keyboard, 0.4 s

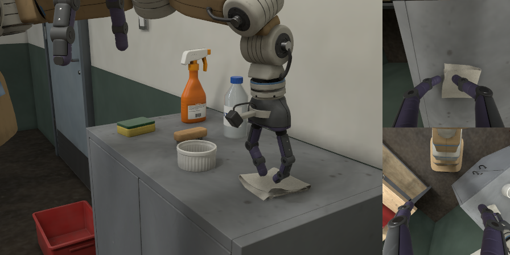R -108 41 473, 0 100 0, 23 0 97, 126, tips 0 -74 146, 0 74 147. L 145 295 701, 9 99 5, -55 0 84, 20, tips 0 19 146, 0 -17 146. Camera 349, 0 28 96, 100 0 0

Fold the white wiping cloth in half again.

L> f4 z2
